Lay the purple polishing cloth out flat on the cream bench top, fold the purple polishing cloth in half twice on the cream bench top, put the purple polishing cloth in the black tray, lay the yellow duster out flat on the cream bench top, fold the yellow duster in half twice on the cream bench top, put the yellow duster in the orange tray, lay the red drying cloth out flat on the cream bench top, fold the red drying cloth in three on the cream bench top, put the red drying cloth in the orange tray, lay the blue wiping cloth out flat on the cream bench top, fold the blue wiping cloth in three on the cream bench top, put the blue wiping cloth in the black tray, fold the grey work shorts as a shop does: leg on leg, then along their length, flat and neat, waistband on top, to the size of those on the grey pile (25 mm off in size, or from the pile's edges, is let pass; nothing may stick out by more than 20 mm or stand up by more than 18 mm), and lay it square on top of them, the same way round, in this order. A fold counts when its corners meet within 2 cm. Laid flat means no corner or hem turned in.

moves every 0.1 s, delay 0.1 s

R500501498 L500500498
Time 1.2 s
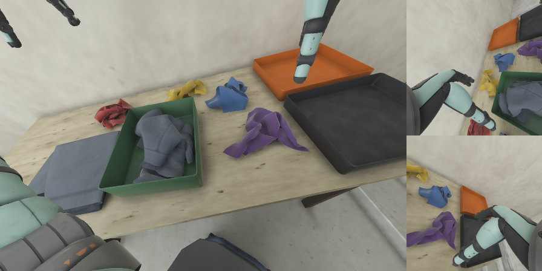C551 R530523298500600500546500589081t513490603i518589604m503589605e574478225 L431505321500600500453500412080t513510603i518411604m503410605e382522282 E529534

E510500
E534500
R501500499 E567501
E598501
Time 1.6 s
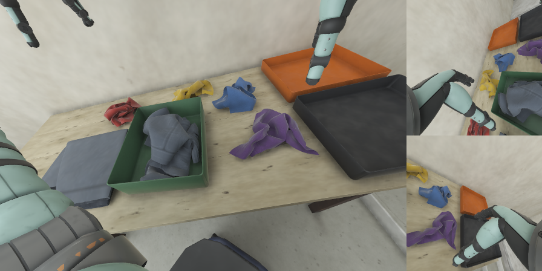C550 R536524296500600499553501585081t513490603i518589604m503589605e573478220 L438505326500600500446500416080t513510603i518411604m503410605e387522291 E534534

E618502
E622502
E609501
E580501
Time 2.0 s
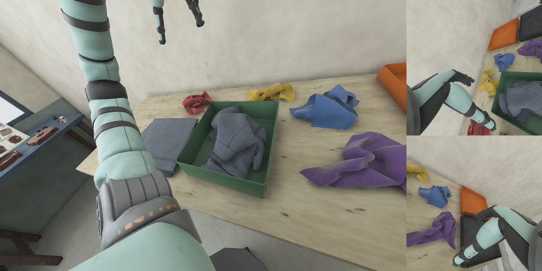C542 R564526270500600500587501549081t513490603i518589604m503589605e560481186 L493508343500600500413500452080t513510603i518411604m503410605e431525337 E563535

hold
hold
hold
hold
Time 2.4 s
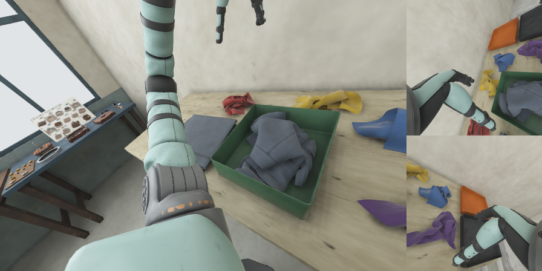C538 R572528255499600500596501529081t513490603i518589604m503589605e549482173 L518509342500600500404500472080t513510603i518411604m503410605e457526350 E575535

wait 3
E498500
E485501
E465504
E439507
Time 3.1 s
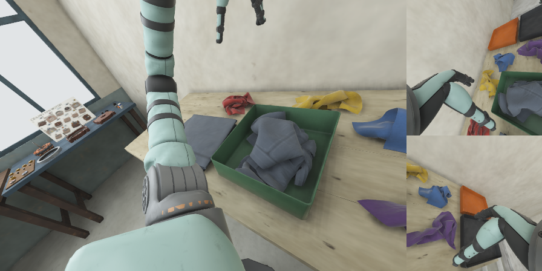C538 R571528256499600500595501530081t513490603i518589604m503589605e550482174 L516509342500600500404500471080t513510603i518411604m503410605e455526349 E574535

E413510
E389512
E369514
E352516
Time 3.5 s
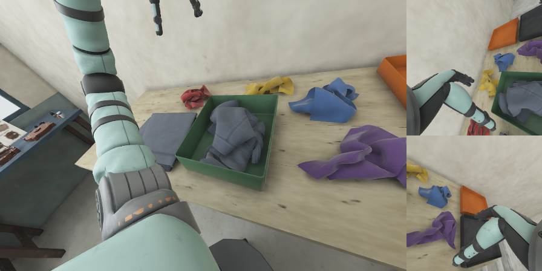C547 R558525280500600499579501561081t513490603i518589604m503589605e566479195 L477506342500600500420500440080t513510603i518411604m503410605e417523327 E555537

E338518
E329519
E326520
E327519
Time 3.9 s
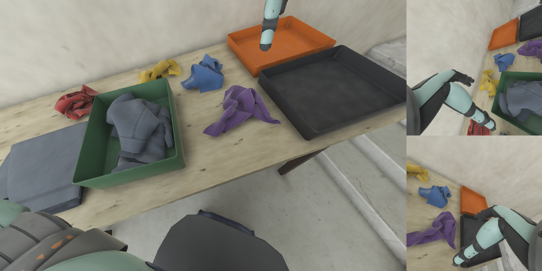C561 R512520306500600499524501597081t513490603i518589604m503589605e572475245 L411502303500600500476500403080t513510603i518411604m503410605e373519255 E515542

E334519
E344517
E359516
E378514
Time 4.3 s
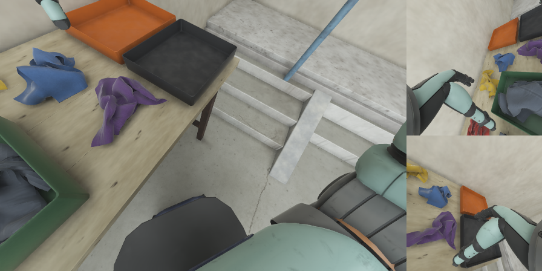C563 R458520297500600500455501589081t513490603i518589604m503589605e543474289 L382501229500600500544500410080t513510603i518411604m503410605e385518167 E472546

E401511
E426508
E453505
hold
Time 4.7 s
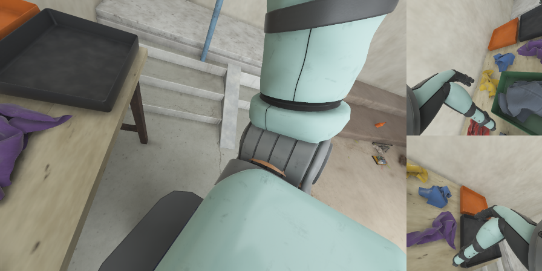C557 R432521271501600500419501559081t513490603i518589604m503589605e511475303 L396502176500600500581500441080t513510603i518411604m503410605e426519122 E445549

hold
hold
hold
hold
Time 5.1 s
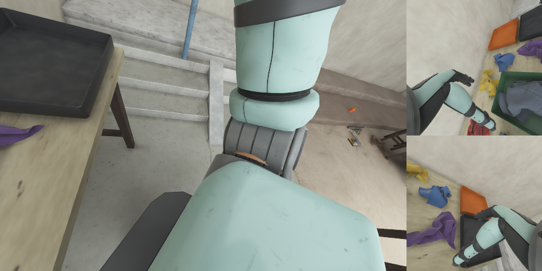C556 R429521265501600500414501552081t513490603i518589604m503589605e504476304 L401503167500600500585500448080t513510603i518411604m503410605e436520116 E440550

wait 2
R502498500 L502498500
R503493499500500501500e501494500 L503493500500500501500e502492499
R504487499e502487499 L504487500e505485497
R504482499e503481497 L505482499e508478495
R503479500e503479496 L504479499e509474495
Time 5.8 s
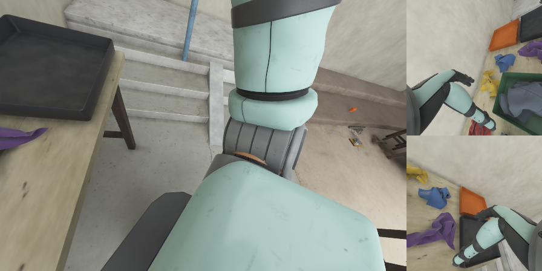C556 R428521265500600500414500552081t513490603i518589604m503589605e504476304 L400503168499600500585501448080t513510603i518411604m503410605e436520117 E440550

R502475500e504477495 L503475499e508471497
R501475501500500501500e504478495 L502475500e508471497
R501479501e503479496 L501478501501500501500e508473497
R502481500e503480496 L501481501e508475496
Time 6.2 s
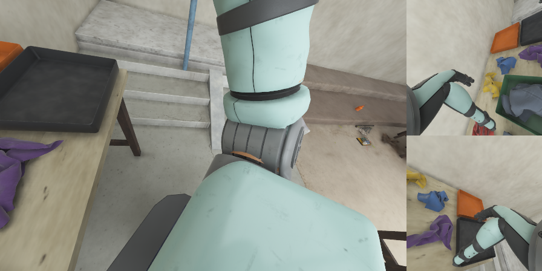C555 R422522268499600500414499551081t513490603i518589604m503589605e499479306 L395504170499600500586501449080t513510603i518411604m503410605e434520119 E440550

R502483500500500500500e503480496 L502482500e508476496
R501483501e502480496 L502482500e508475497
R501481501e503480496 L501480501e508473497
R501482501e503480496 L501481501e508474497
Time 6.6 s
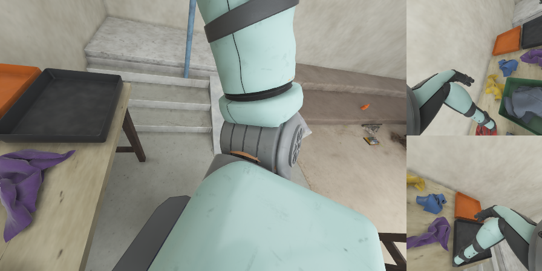C555 R416525271500600500414499550081t513490603i518589604m503589605e494481308 L390506173499600501586501449080t513510603i518411604m503410605e433520120 E440550

R501482501e502481496 L502482500e508474497
R501481500e502481496 L501481500e508474498
R501482500e502481496 L501482501500500500500e507474498
R501483501e502481497 L501483501e507475498
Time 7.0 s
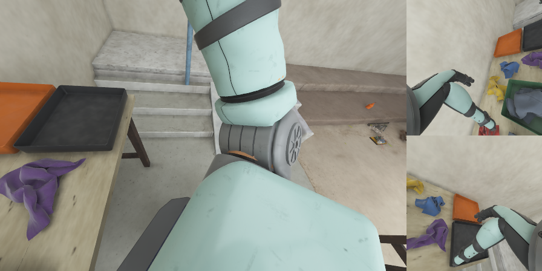C554 R410527274500600500413499550081t513490603i518589604m503589605e490483309 L384508175499600501586501450080t513510603i518411604m503410605e432519121 E440550

R501482501e503481496 L501481501e507474498
R501483501500500500500e502481496 L501481501e507474498
R501482501e502481497 L501482501e507473498
R501480501e502480497 L501480501500500500500e508471499
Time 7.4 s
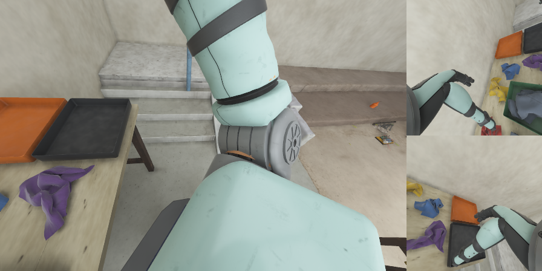C553 R405529276500600500413500550081t513490603i518589604m503589605e486484310 L380510178499600501586501450080t513510603i518411604m503410605e431518123 E440550

R501481501e502480497 L501480501e508471499
R500485501500500500500e501482497 L501484501500500500500e507474498
R500491501e500486499 L500490501e506480497
R500496501 L500496501
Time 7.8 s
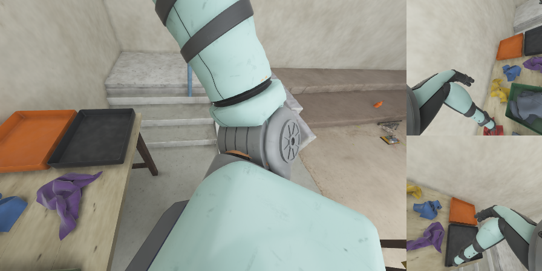C552 R400532279500600500413500549081t513490603i518589604m503589605e482486311 L375513181500600500587500450080t513510603i518411604m503410605e430516124 E440550

R501500501
hold
R501500501499500500500
L502500500
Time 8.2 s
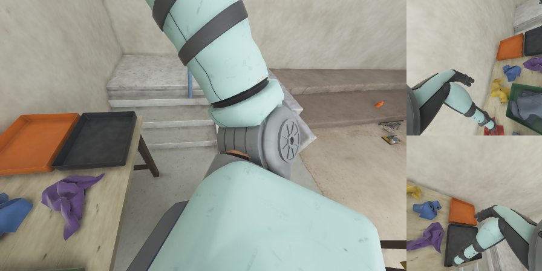C552 R400533280500600500413500549081t513490603i518589604m503589605e482487311 L374514181500600500587500450080t513510603i518411604m503410605e430516124 E440550

R503500500500500500500
B501497500
R502500500 B502489500
B504478500
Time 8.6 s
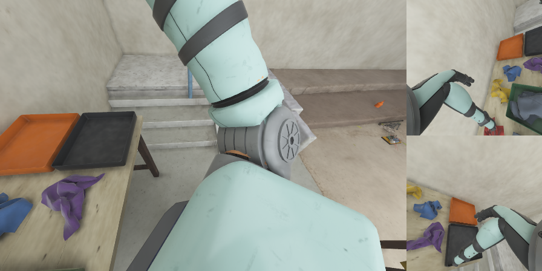C552 R400533280501600500413501549081t513490603i518589604m503589605e482487312 L374514181500600500587501450080t513510603i518411604m503410605e430517125 E440550

L504498506499500500500 B507467500
B509457499
B510449499
B511443499
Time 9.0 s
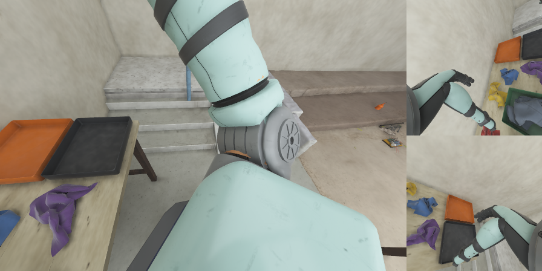C552 R400533280500600500413500550081t513490603i518589604m503589605e482487313 L374514182500600500587500450080t513510603i518411604m503410605e430516126 E440550

B512439499
B513438499
B513439500
B512442500
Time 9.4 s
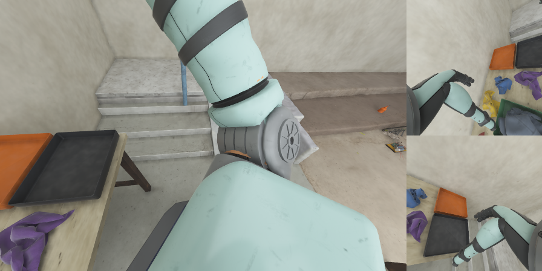C552 R400533280501600500413501549081t513490603i518589604m503589605e481487312 L374514181500600500587500450080t513510603i518411604m503410605e430516124 E440550

B510448499
B509455499
B507464500
B505475500
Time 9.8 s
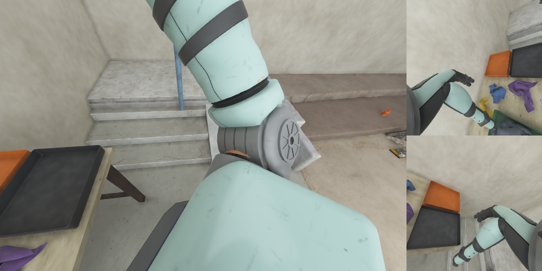C552 R400532279500600499413501549081t513490603i518589604m503589605e481487310 L374513181500600500587500450080t513510603i518411604m503410605e429516123 E440550

B503487499
B501496503
B500500512
B499501524
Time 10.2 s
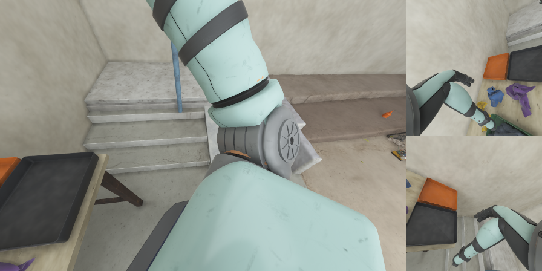C552 R400533279500600499413501549081t513490603i518589604m503589605e481487310 L374513181500600500587500450080t513510603i518411604m503410605e430516123 E440550

B499501536
B500500547
B500500556
B500500564
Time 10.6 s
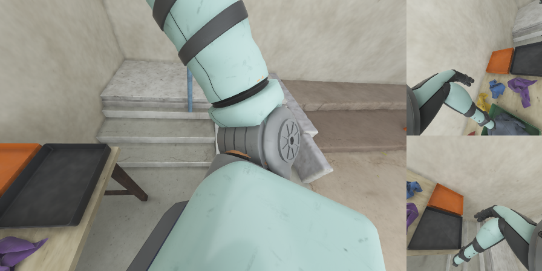C552 R400532280500600500413501549081t513490603i518589604m503589605e481487312 L374514181500600500587500450080t513510603i518411604m503410605e430516124 E440550

B500500570
B500500574
B500500575
B500500574
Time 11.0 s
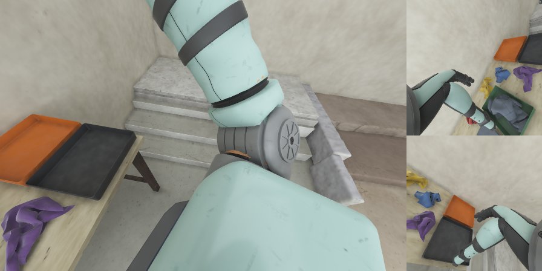C552 R400533280501600500413501549081t513490603i518589604m503589605e482487312 L374514181500600500587500450080t513510603i518411604m503410605e430516124 E440550

B500500570
B500500565
B500500558
B500500548
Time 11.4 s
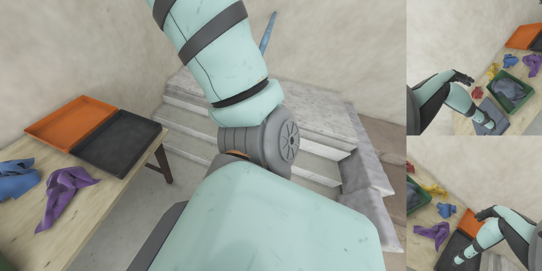C552 R400532280501600500413501549081t513490603i518589604m503589605e481487311 L374513181500600500587500450080t513510603i518411604m503410605e430516124 E440550

B500500537
B500500525
B500500513
hold
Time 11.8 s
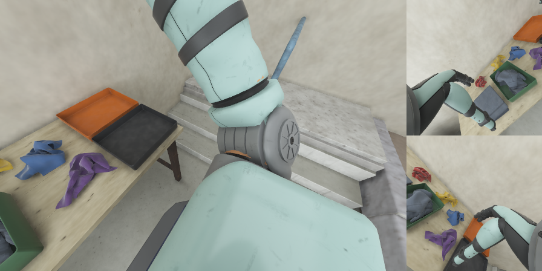C552 R400532280500600500413501549081t513490603i518589604m503589605e481487312 L374513181500600500587500450080t513510603i518411604m503410605e430516124 E440550

hold
hold
hold
hold
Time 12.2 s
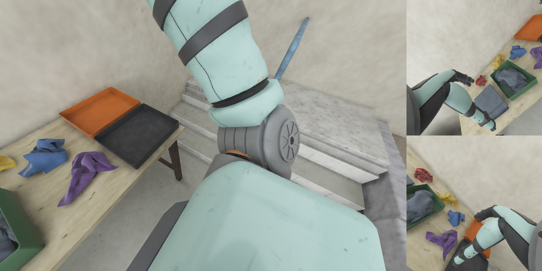C552 R400532280500600500413501549081t513490603i518589604m503589605e482487311 L374513181500600500587500450080t513510603i518411604m503410605e430516124 E440550

hold
E503500
E519497
E547492
E580486
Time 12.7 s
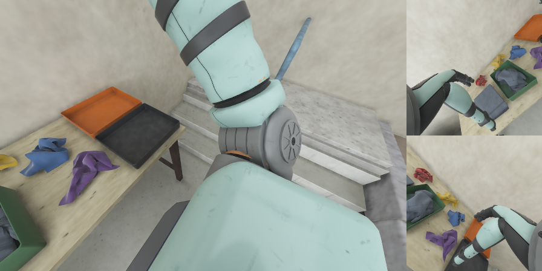C552 R401533282500600500414501551081t513490603i518589604m503589605e483487312 L373514184500600500585500448080t513510603i518411604m503410605e428516126 E441550

E610482
E630478
E638477
E633478
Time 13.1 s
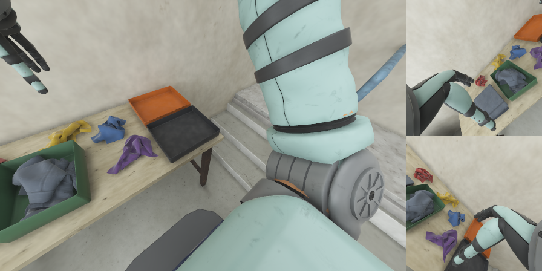C549 R431533317500600500443501582081t513490603i518589604m503589605e518488310 L365514239500600500557500418080t513510603i518411604m503410605e391517164 E465546

E614481
E584486
E549492
hold
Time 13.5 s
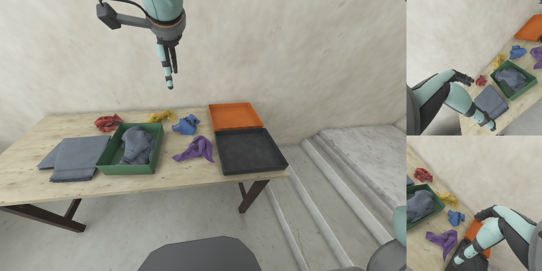C545 R484535338500600499491501600081t513490603i518589604m503589605e557490289 L388516304500600500508500400080t513510603i518411604m503410605e373519226 E495541

hold
hold
hold
hold
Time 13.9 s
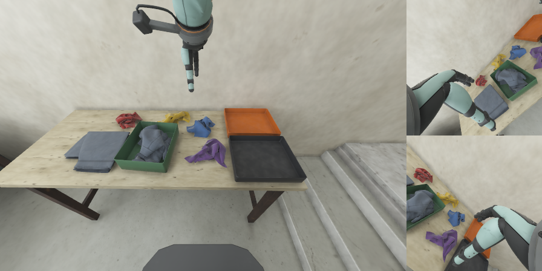C544 R493535339500600499499501600081t513490603i518589604m503589605e561490284 L395516312500600500500500400080t513510603i518411604m503410605e373519235 E500540

hold
B501500500
B510500500
B525500500
B536500501
B538500500
